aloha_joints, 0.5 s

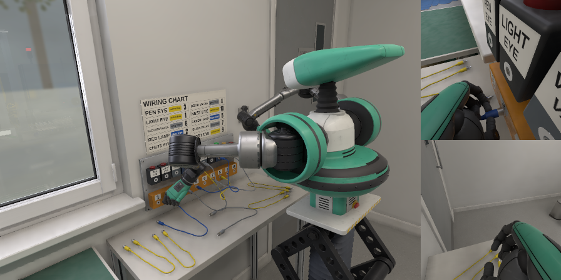R joints 124 24 -124 106 -83 109 25, 448 -197 282, 44 -30 -85, -57 -82 0, 10, tips 17 29 106, 17 65 108, 6 43 74, -10 40 66, -21 39 59. L joints 92 40 -119 89 -128 75 -10, 579 267 84, 49 -13 -86, 5 -98 17, 0, tips 17 -38 105, 19 -60 107, 6 -45 63, -10 -43 56, -22 -42 51. Torso joints 318. Base. Camera -372 810 666, 74 -61 -27, -65 -76 -5
[1.614, 0.691, -2.070, 1.557, -2.235, 1.304, -0.183, 0.00, 0.017, -0.038, 0.105, 0.019, -0.060, 0.107, 0.006, -0.045, 0.063, -0.010, -0.043, 0.056, -0.022, -0.042, 0.051, 2.170, 0.411, -2.169, 1.846, -1.454, 1.898, 0.430, 0.11, 0.017, 0.029, 0.106, 0.017, 0.065, 0.108, 0.006, 0.043, 0.074, -0.010, 0.040, 0.066, -0.021, 0.039, 0.059, 0.318, 0.000, 0.000, 0.000]

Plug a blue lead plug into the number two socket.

[1.617, 0.700, -2.071, 1.577, -2.240, 1.311, -0.175, 0.00, 0.022, -0.058, 0.092, 0.022, -0.041, 0.094, 0.006, -0.045, 0.063, -0.010, -0.042, 0.056, -0.021, -0.041, 0.052, 2.171, 0.411, -2.169, 1.849, -1.454, 1.898, 0.432, 0.11, 0.017, 0.029, 0.107, 0.017, 0.066, 0.108, 0.006, 0.044, 0.074, -0.010, 0.040, 0.066, -0.021, 0.040, 0.059, 0.318, 0.000, 0.000, 0.000]
